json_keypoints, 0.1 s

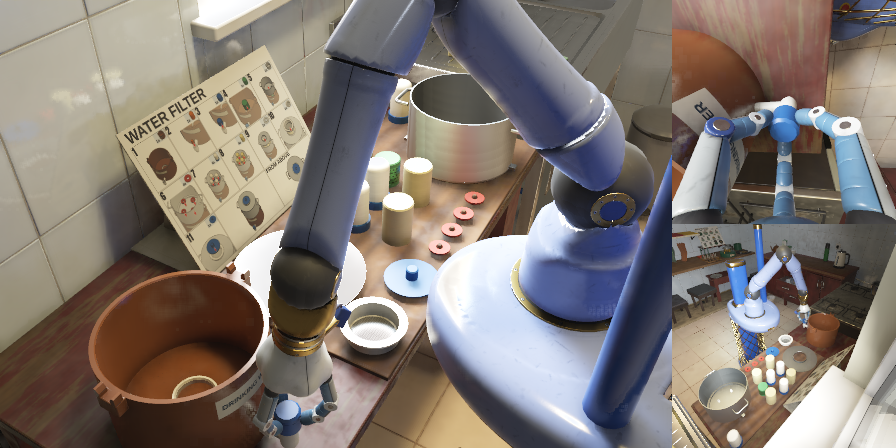R 253 349 95, 12 8 -99, -91 41 -7, 30, tips 0 -22 146, 20 11 146, -19 12 146. Base. Camera -144 671 805, 54 -57 -62, -73 -68 -1
{"arm": {"points": [239.0, 339.5, 214.2, 275.4, 338.5, 97.3, 230.3, 358.8, 93.5], "thumb": [0.0, -22.5, 146.4], "index": [20.5, 11.2, 145.8], "middle": [-19.1, 12.1, 146.1]}, "base": [0.0, 0.0, 0.000]}

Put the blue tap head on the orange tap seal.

{"arm": {"points": [238.9, 339.6, 211.0, 268.5, 341.8, 93.4, 237.3, 355.8, 90.9], "thumb": [-1.0, -11.4, 142.3], "index": [8.0, 3.7, 139.8], "middle": [-5.2, 2.7, 139.1]}, "base": [0.0, 0.1, 0.000]}
